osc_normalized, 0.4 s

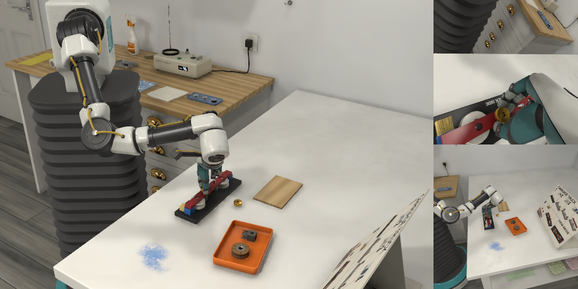R 381 -386 62, 0 0 -100, -9 100 0, 21, tips 15 28 125, 24 64 126, 6 63 126, -10 40 66, -21 39 60. Base. Camera 364 -1542 825, 4 88 -47, 100 -4 1

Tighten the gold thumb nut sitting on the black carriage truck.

[0.000, 0.001, 0.003, 0.003, 0.000, -0.015, 0.94, 0.012, 0.106, -0.039, -0.010, -0.089, -0.024, -0.001, -0.058, -0.025, 0.000, 0.003, -0.030, 0.005, 0.000, -0.022, 0.000, 0.000, 0.000]
